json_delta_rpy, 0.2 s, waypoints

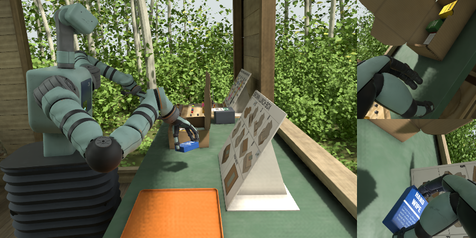R 465 -188 102, 13 -18 -97, 79 62 -1, 70, tips 13 1 105, 17 84 106, 3 83 105. L 331 438 113, 16 -7 -99, -89 42 -17, 32, tips 13 -17 105, 17 -62 106, 4 -62 105. Base. Camera 363 -1159 434, 8 97 -24, 99 -10 -6

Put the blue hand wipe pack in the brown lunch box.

{"right": {"position": {"x": 4.9, "y": 54.1, "z": 1.4}, "rotation": {"roll": 0.2, "pitch": -0.4, "yaw": 5.9}, "grip": 0.68, "thumb": {"thumb_x": 0.8, "thumb_y": 20.4, "thumb_z": -0.2}, "index": {"index_x": 0.2, "index_y": -10.9, "index_z": 1.8}, "middle": {"middle_x": 0.2, "middle_y": -7.9, "middle_z": 0.0}}, "left": {"position": {"x": 0.1, "y": 0.1, "z": 0.0}, "rotation": {"roll": -0.1, "pitch": 0.0, "yaw": 0.0}, "thumb": {"thumb_x": -0.3, "thumb_y": -1.0, "thumb_z": -0.2}, "index": {"index_x": 0.0, "index_y": 0.1, "index_z": 0.0}, "middle": {"middle_x": 0.0, "middle_y": -0.2, "middle_z": 0.7}}}
